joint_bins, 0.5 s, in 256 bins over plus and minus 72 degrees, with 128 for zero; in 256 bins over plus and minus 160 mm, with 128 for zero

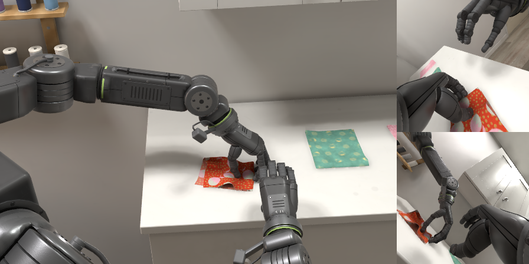R joints 24 51 -45 101 -153 -15 -161, 564 -144 921, 69 54 -49, 30 40 86, 44, tips 12 11 104, 18 68 105, 3 68 105, -11 68 102, -24 69 92. L joints 78 11 -92 58 94 -45 -12, 616 -51 863, -7 -3 -100, -55 83 1, 26, tips 12 -19 104, 18 -57 106, 3 -60 105, -11 -58 102, -23 -59 92. Torso joints 698. Camera -63 -586 1606, 57 57 -59, 68 -73 -4

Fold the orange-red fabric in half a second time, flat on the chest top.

128 128 128 129 128 129 128 140 128 128 128 128 128 128 128 128 128 128 128 128 128 128 128 131 131 123 133 130 130 130 33 128 123 128 128 136 128 128 133 128 128 133 128 128 134 128 126
